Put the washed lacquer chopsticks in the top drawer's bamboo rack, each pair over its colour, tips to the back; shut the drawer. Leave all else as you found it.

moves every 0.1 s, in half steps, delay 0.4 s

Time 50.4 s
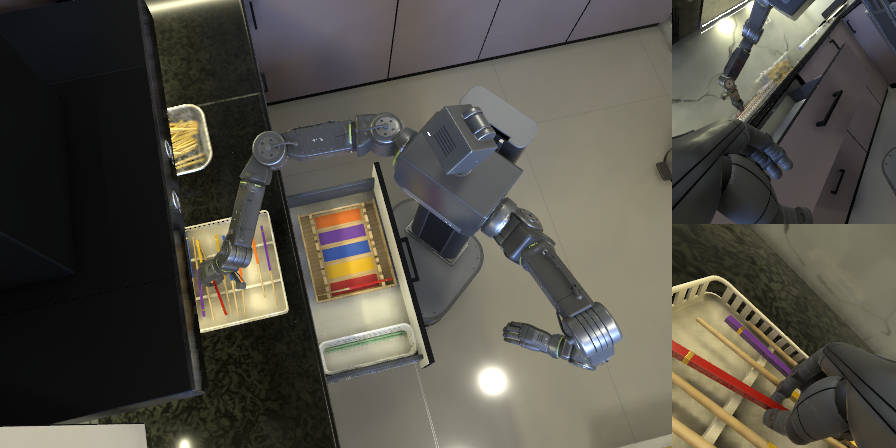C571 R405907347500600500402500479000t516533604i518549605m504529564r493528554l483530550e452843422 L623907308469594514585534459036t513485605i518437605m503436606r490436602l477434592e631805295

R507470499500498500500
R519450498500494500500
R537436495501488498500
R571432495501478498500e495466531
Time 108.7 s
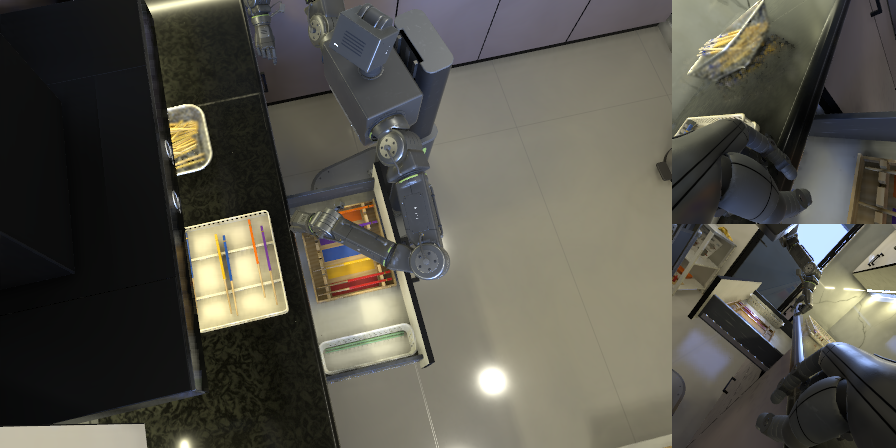C571 R440908540506594466516466407001t519527605i518552606m504529564r493528554l483530550e471814584 L470906389502600500590498457001t519473605i518448605m505471564r492472555l483470549e554849345

L408474449499448498500
L409486454497450500500
L413496458497454500500
L425510463497460500500
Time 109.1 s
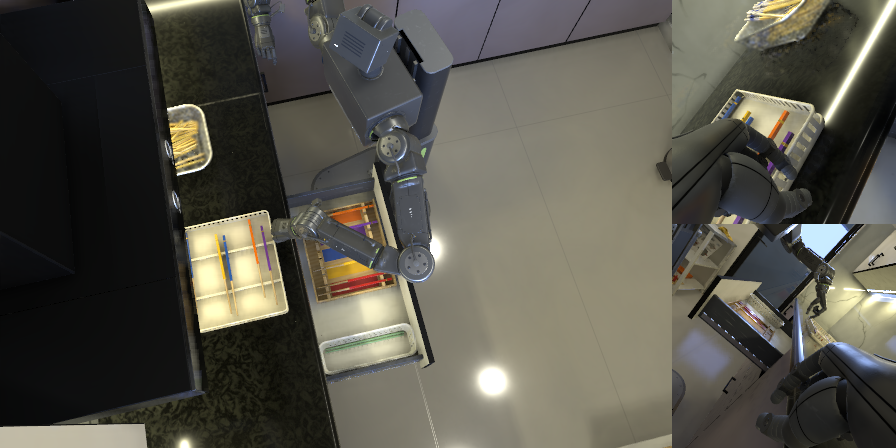C571 R440908540506594467516466407001t519527605i518552606m504529564r493528554l483530550e471814584 L456897380503600500598497483001t519473605i518448605m505471564r492472555l483470549e546851343

L439520470497466500500
L459528482497478500500
L475532492498486501500
L490526498498494501500
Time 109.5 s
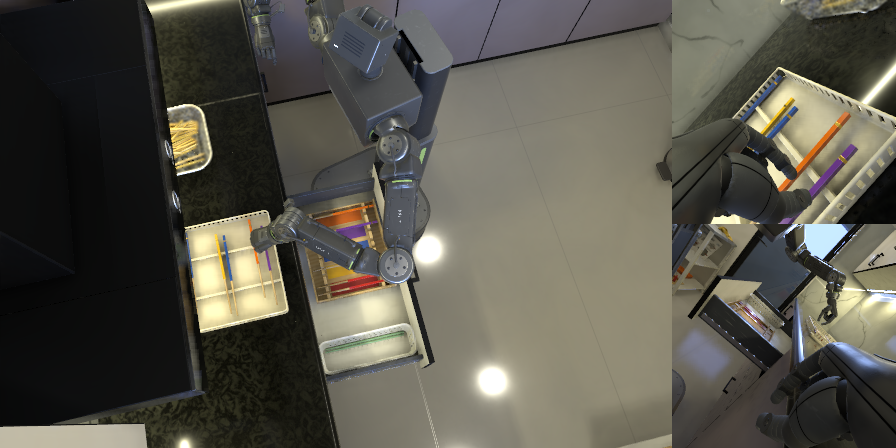C571 R440908540506594467516466407001t519527605i518552606m504529564r493528554l483530550e471814584 L442895373504600500599496510001t519473605i518448605m505471564r492472555l483470549e533855344

hold
hold
hold
hold
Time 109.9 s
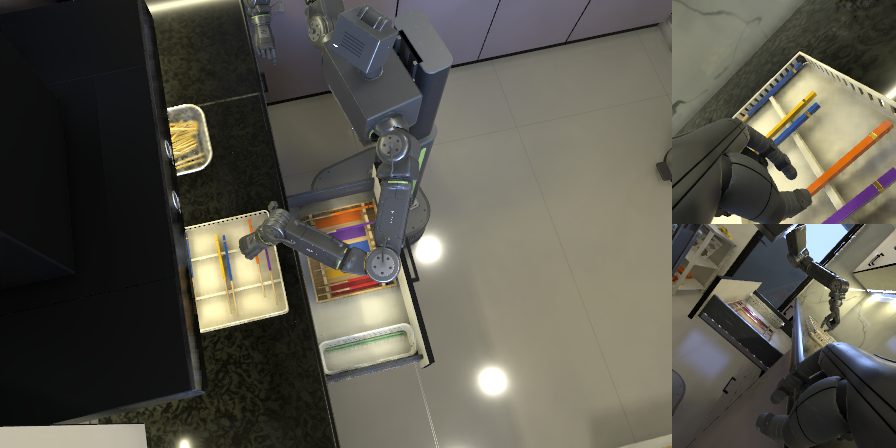C571 R440908540506594466516466407001t519527605i518552606m504529564r493528554l483530550e471814584 L435899371505600500597495522001t519473605i518448605m505471564r492472555l483470549e525859345

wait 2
L503510500
L503522500
L503528500
L503526500
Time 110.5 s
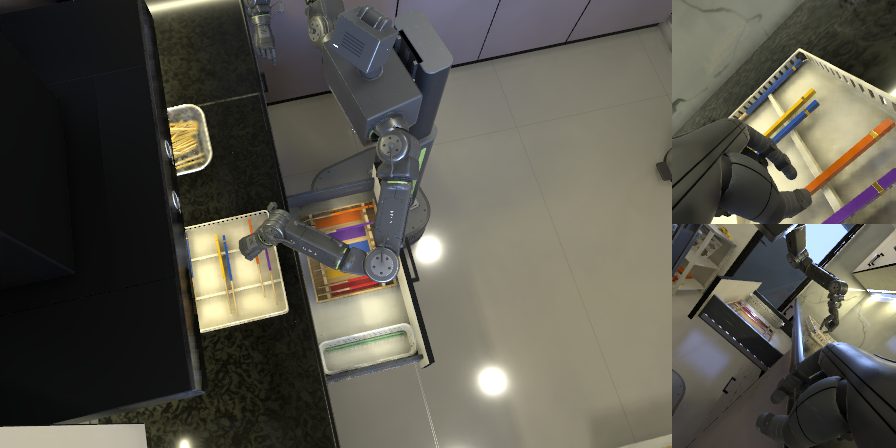C571 R440908540506594466516466407001t519527605i518552606m504529564r493528554l483530550e471814584 L434900371504600500597496523001t519473605i518448605m505471564r492472555l483470549e524860346

L503522500
L501518502
hold
hold
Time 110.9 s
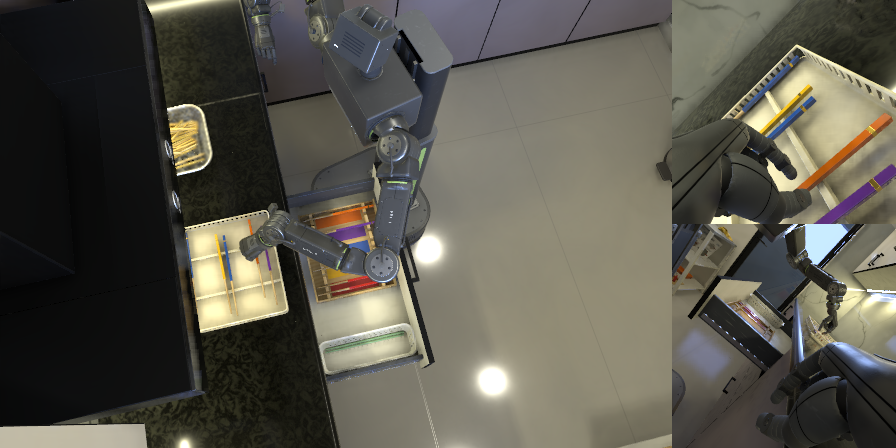C571 R440908540506594466516466407001t519527605i518552606m504529564r493528554l483530550e471814584 L434903371504600500597496523001t519473605i518448605m505471564r492472555l483470549e525861346

hold
hold
Lt499495501i500506500
hold
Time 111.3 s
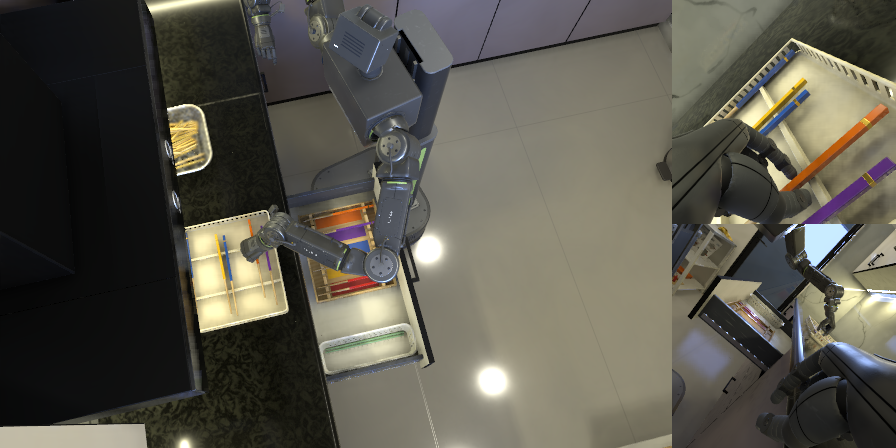C571 R440908540506594466516466407001t519527605i518552606m504529564r493528554l483530550e471814584 L434906371504600500597496523001t519473605i518448605m505471564r492472555l483470549e525862346

Lt499495500
hold
Lt499496498i499503499
Lt499494497i499505499
Lt499493497i499506499
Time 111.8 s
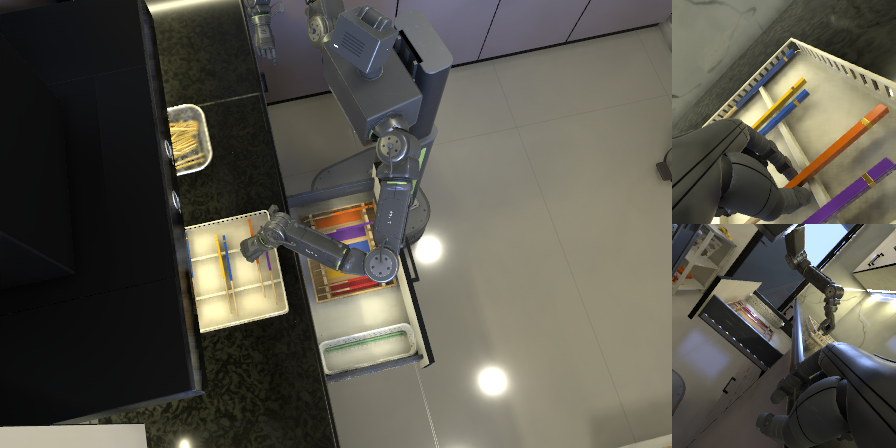C571 R440908540506594466516466407001t519527605i518552606m504529564r493528554l483530550e471814584 L434907371504600500597496523000t518470605i518452605m505471564r492472555l483470549e525862346

Lt499493497i500507498
Lt499493498i500508497
hold
hold
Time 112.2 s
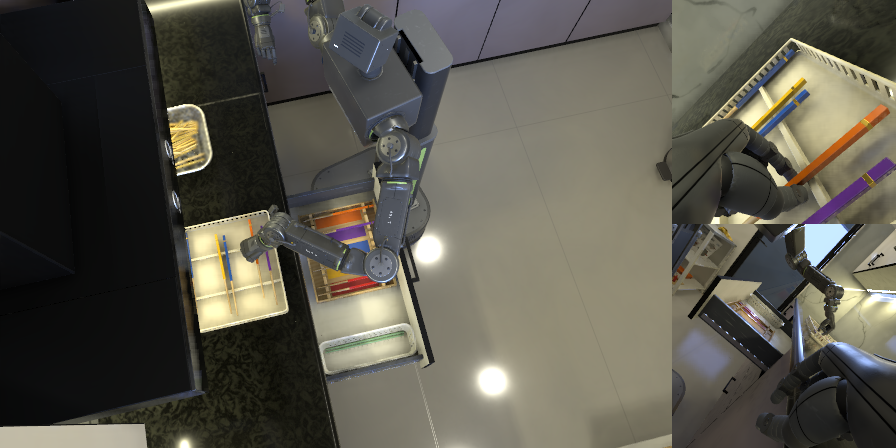C571 R440908540506594466516466407001t519527605i518552606m504529564r493528554l483530550e471814584 L434907371504600500597496523000t517469605i517452606m505471564r492472555l483470549e525862346

L504486499
L509472498
L523450494501506502500
L543436493501514502500
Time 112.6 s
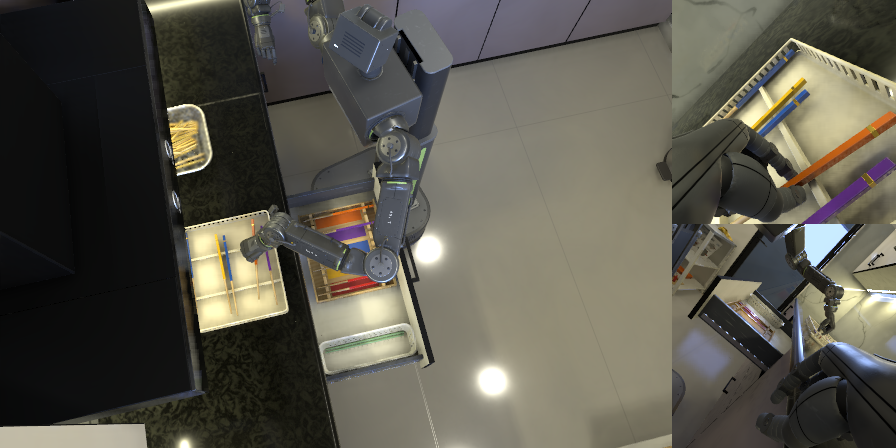C571 R440908540506594466516466407001t519527605i518552606m504529564r493528554l483530550e471814584 L434907371504600500597496523000t516468604i518453606m505471564r492472555l483470549e525862346

L578440487501528502500
L608452488501538504500
L634472489501548504500
L648488496502552506500
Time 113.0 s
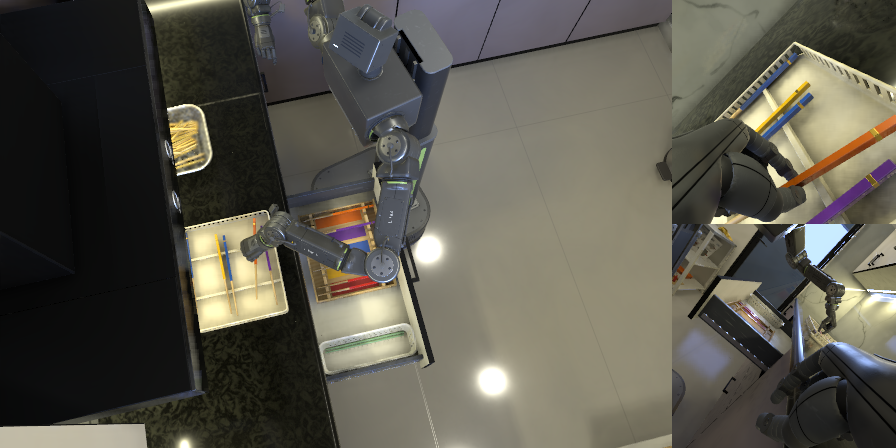C571 R440908540506594466516466407001t519527605i518552606m504529564r493528554l483530550e471814584 L435903371504600500597496522000t516468604i518453606m505471564r492472555l483470549e526861346

L652504504502554506500
L649514513502554506500
L647522520504554505500
L644526528504552505500
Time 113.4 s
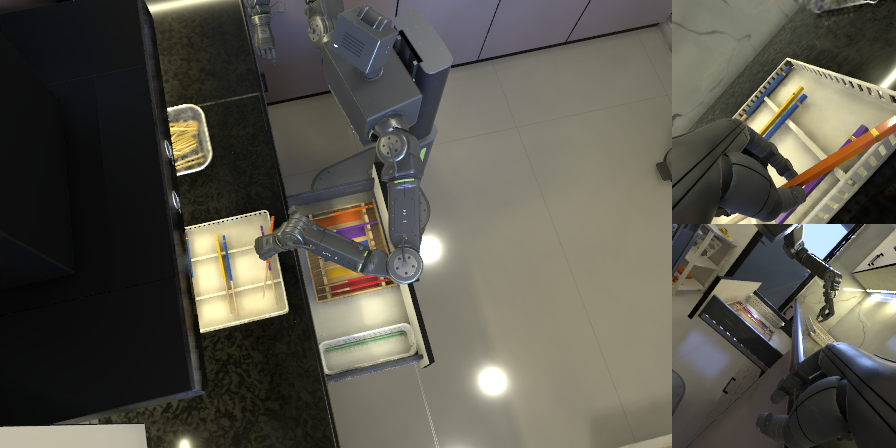C571 R440908540506594466516466407001t519527605i518552606m504529564r493528554l483530550e471814584 L449895369502600500600498505000t516468604i518453606m505471564r492472555l483470549e542852343

L634538539504552505500
L623552551504552507500
L607570562504552507500
L590584571506552508500
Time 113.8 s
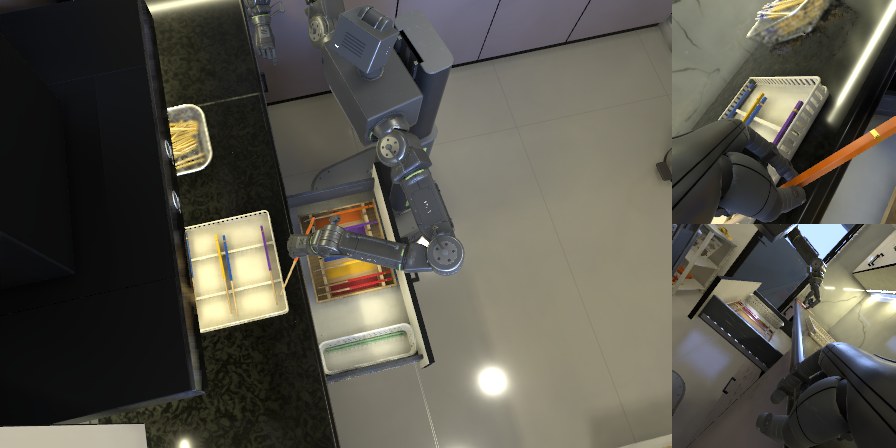C571 R440908540506594466516466407001t519527605i518552606m504529564r493528554l483530550e471814584 L472897369498600500597501476000t516468604i518453606m505471564r492472555l483470549e565839347

L571592579505554506500
L552596584505554506500
L535594588507554505500
L522590589507554505500
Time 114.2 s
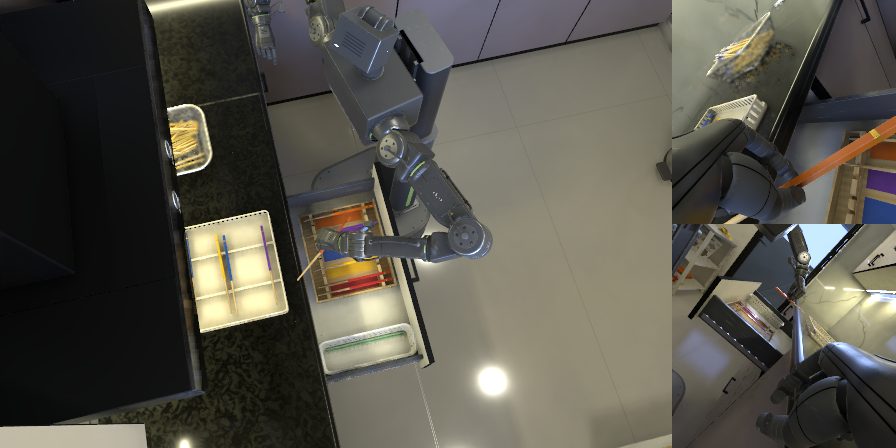C571 R440908540506594466516466407001t519527605i518552606m504529564r493528554l483530550e471814584 L492904376495600502586505449000t515468604i518453606m505471564r492472555l483470549e577828353

L512586586507552505500
L505582584507552505500
L500582581507550502500e423596483
L496580576505548503500
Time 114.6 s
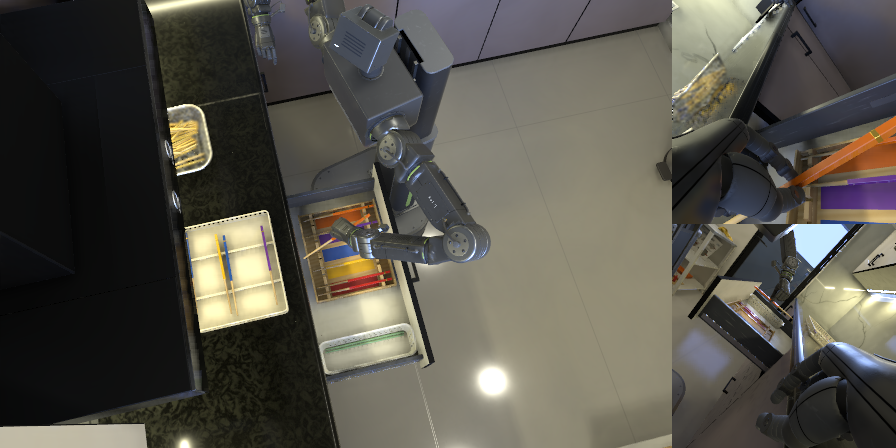C571 R440908540506594466516466407001t519527605i518552606m504529564r493528554l483530550e471814584 L501919389493599507568510427000t515468604i518453606m505471564r492472555l483470549e573833351

L496580564504542502500
L497576549504536502500
L499564533503524500500
L500550518
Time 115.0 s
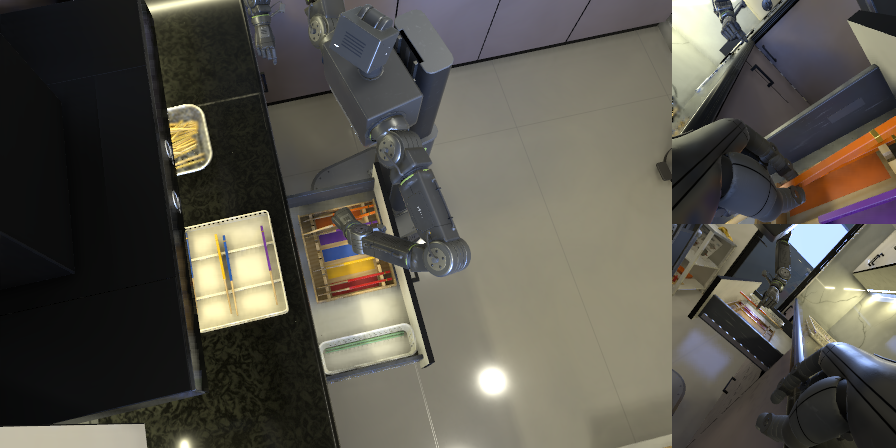C571 R440908540506594466516466407001t519527605i518552606m504529564r493528554l483530550e471814584 L502933402493599513544515411000t515468604i518453606m505471564r492472555l483470549e563848347

L499530508500506500500
hold
hold
hold
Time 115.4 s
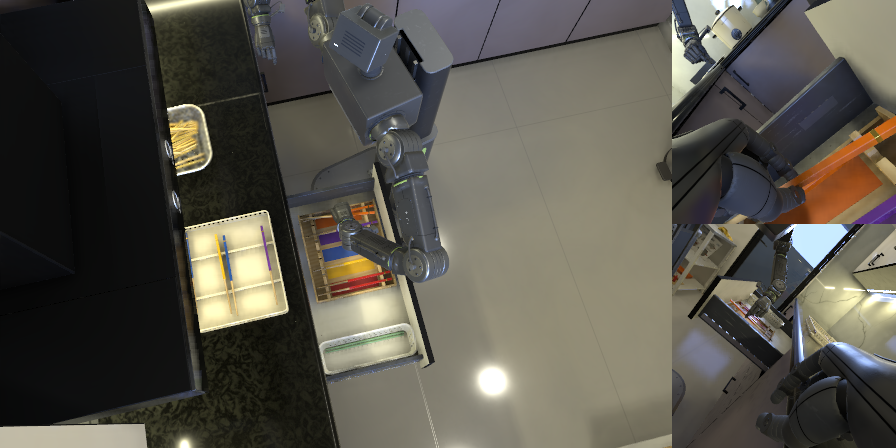C571 R440908540506594466516466407001t519527605i518552606m504529564r493528554l483530550e471814584 L502945411495598517525517405000t515468604i518453606m505471564r492472555l483470549e553861347

hold
L504500499494490499500
L506502501492482499500
L507502499489474499500
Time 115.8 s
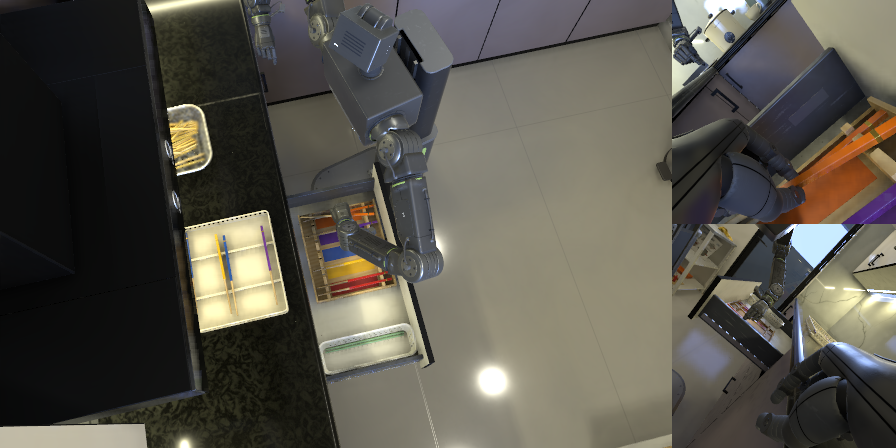C571 R440908540506594466516466407001t519527605i518552606m504529564r493528554l483530550e471814584 L501949412496598517522517404000t515468604i518453606m505471564r492472555l483470549e550864348

L508504501490472498500
L507510499492478499500
L506518501
L503524500
L503526500
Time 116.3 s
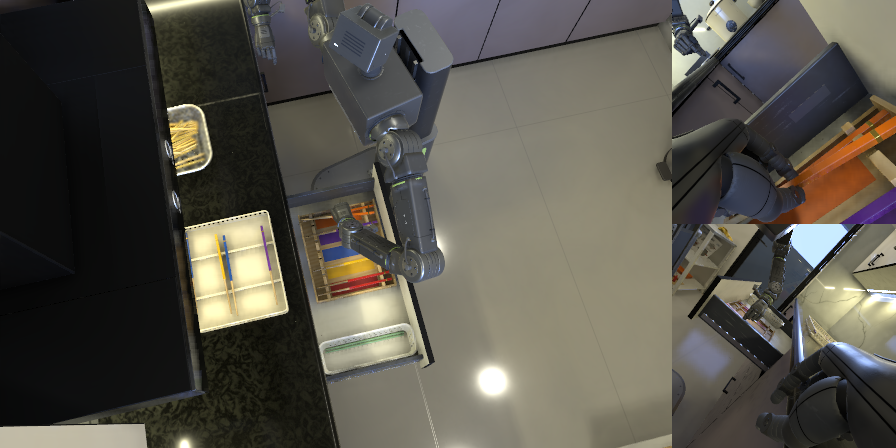C571 R440908540506594466516466407001t519527605i518552606m504529564r493528554l483530550e471814584 L502949412495599513529514405000t515468604i518453606m505471564r492472555l483470549e551863348

L502522499
L502516499
hold
hold
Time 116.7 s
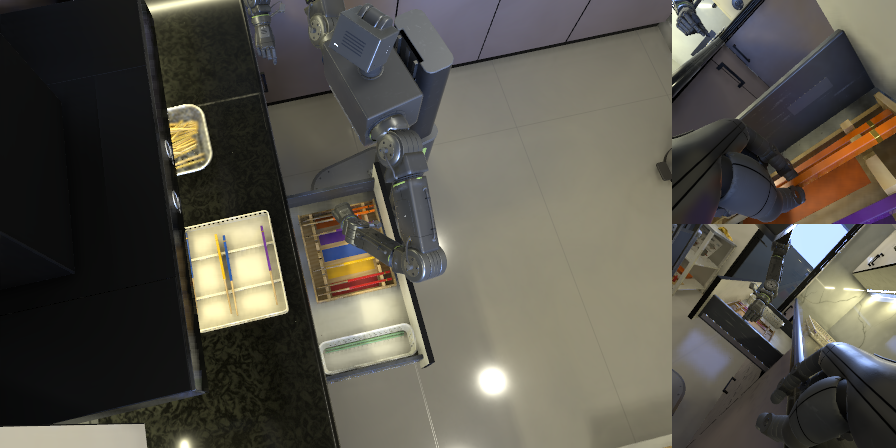C571 R440908540506594466516466407001t519527605i518552606m504529564r493528554l483530550e471814584 L503951412495599509538510408000t515468604i518453606m505471564r492472555l483470549e552864348

hold
hold
Lt507506500i500495500
Lt511510499i500493500
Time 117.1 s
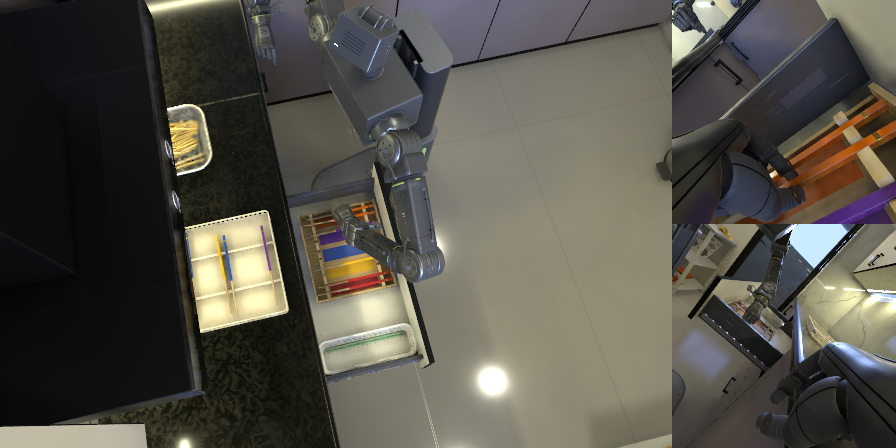C571 R440908540506594466516466407001t519527605i518552606m504529564r493528554l483530550e471814584 L503954412495599509538510408000t515468604i518453606m505471564r492472555l483470549e551865348

Lt513512499i500493500
Lt503504500i500497500
Lt496497501i500500501
Lt493494501i500501501
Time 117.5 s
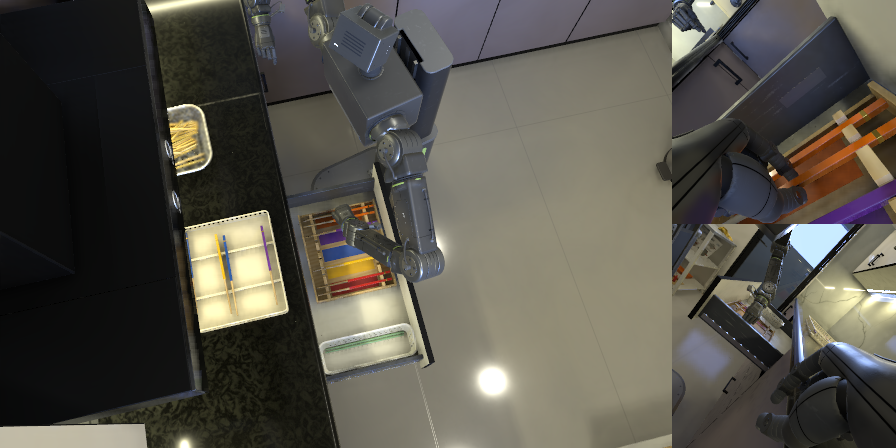C571 R440908540506594466516466407001t519527605i518552606m504529564r493528554l483530550e471814584 L503955412495599509538510408000t519471604i518451606m505471564r492472555l483470549e551866348

Li500502501
Lt497498500i500502500
Li500500499
Li500499499
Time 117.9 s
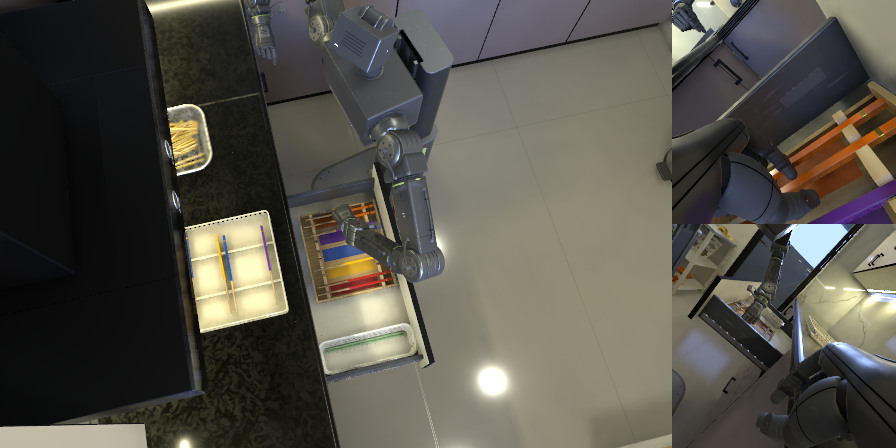C571 R440908540506594466516466407001t519527605i518552606m504529564r493528554l483530550e471814584 L503955411495599509538510408004t523476605i518448606m505471564r492472555l483470549e551865348

hold
hold
L500486497
L498472494500498500500
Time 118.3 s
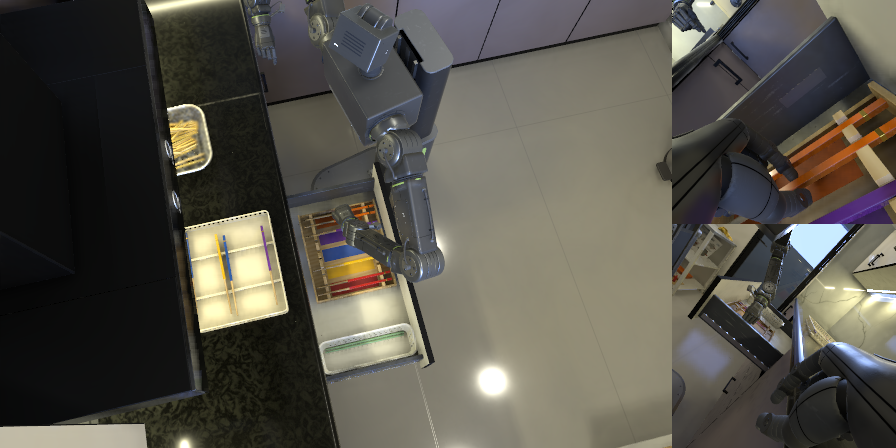C571 R440908540506594466516466407001t519527605i518552606m504529564r493528554l483530550e471814584 L503955412495599509538510408000t519473605i518449606m505471564r492472555l483470549e551866348

L490448488499492498500
L481432480499484498500
L467420467497472497500
L457416455496462495500
L449416446498454494500
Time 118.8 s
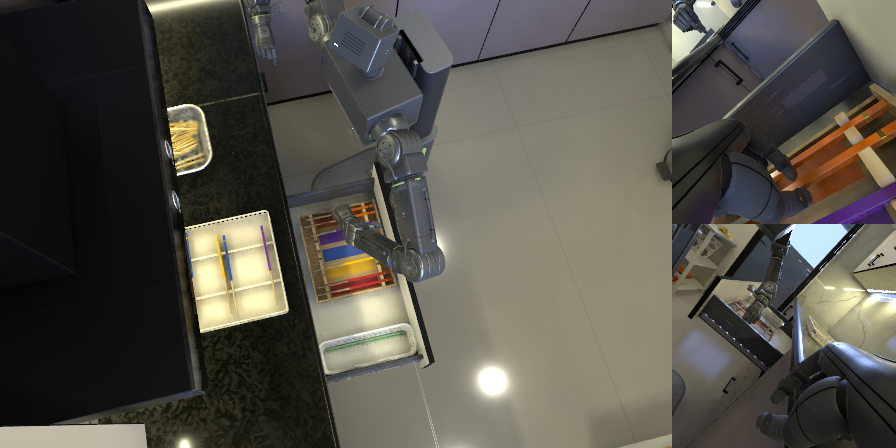C571 R440908540506594466516466407001t519527605i518552606m504529564r493528554l483530550e471814584 L503953411495599509538510408001t519473605i518448605m505471564r492472555l483470549e552864348

L443416441498450494500
L440412438498450494500
L436408436496450495500
L432406431495450494500
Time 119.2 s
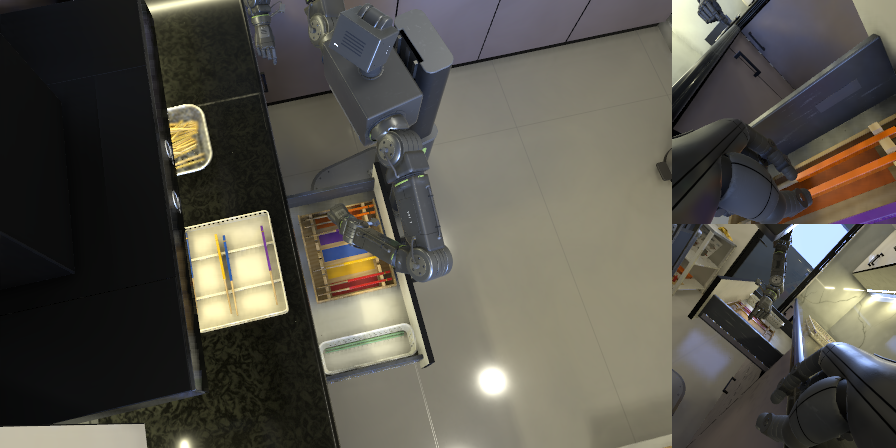C571 R440908540506594466516466407001t519527605i518552606m504529564r493528554l483530550e471814584 L498942407495600507549508413001t519473605i518448605m505471564r492472555l483470549e556857347

L430406428495448494500
L426408427496448493500
L424410428496448493500
L422414432498448494500
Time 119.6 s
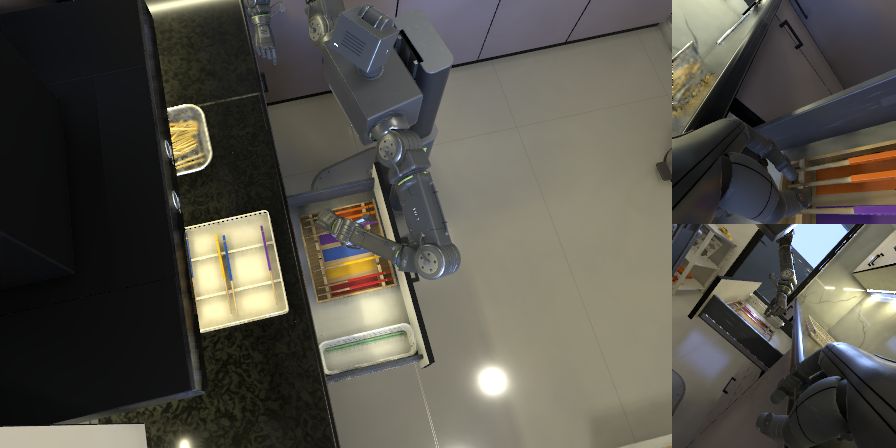C571 R440908540506594466516466407001t519527605i518552606m504529564r493528554l483530550e471814584 L489928398498600504571504430001t519473605i518448605m505471564r492472555l483470549e560850346

L422418435495448494500
L419426437495448494500e453504487
L416434440495450494500
L413444443496450493500
